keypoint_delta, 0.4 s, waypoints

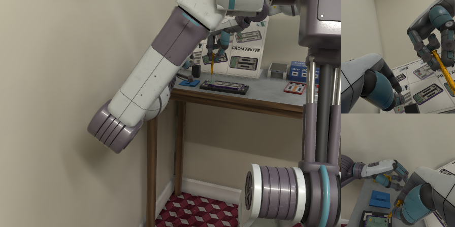R 185 316 1443, -16 99 -3, -78 -11 61, 0, tips 22 46 153, 25 67 155, 9 56 78. L 96 348 1526, 44 36 82, 4 91 -42, 0, tips 22 -45 154, 25 -71 155, 9 -55 93. Base. Camera 1254, 1 37 93, 100 -3 0

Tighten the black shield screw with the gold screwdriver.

R500503497502500499497499508t504518494i503481493m500500500 L500500500500504499500496503t500500500i500500501m500499500 B500500500
